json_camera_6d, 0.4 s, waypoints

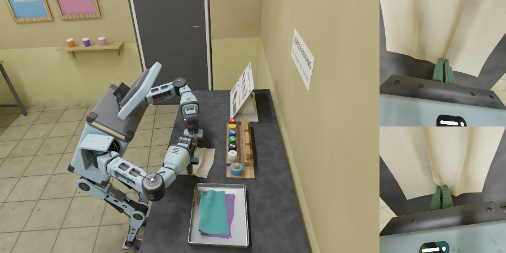R 2 251 1541, 9 81 58, 99 0 -15, 3. L 32 127 1712, 9 81 58, -99 0 15, 2. Base. Camera 1112, -9 -81 -58
{"right": {"position": [0.002, 0.251, 1.541], "rotation": [0.117, -0.590, 0.799, 0.989, -0.003, -0.148], "gripper": 0.003}, "left": {"position": [0.032, 0.127, 1.712], "rotation": [-0.117, 0.582, -0.804, -0.989, 0.002, 0.145], "gripper": 0.002}, "base": [0.000, 0.000, 0.000]}

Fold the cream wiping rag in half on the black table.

{"right": {"position": [0.007, 0.232, 1.527], "rotation": [0.118, -0.590, 0.799, 0.988, -0.011, -0.154], "gripper": 0.000}, "left": {"position": [0.037, 0.108, 1.698], "rotation": [-0.118, 0.582, -0.804, -0.988, 0.016, 0.156], "gripper": 0.000}, "base": [0.000, 0.000, 0.000]}
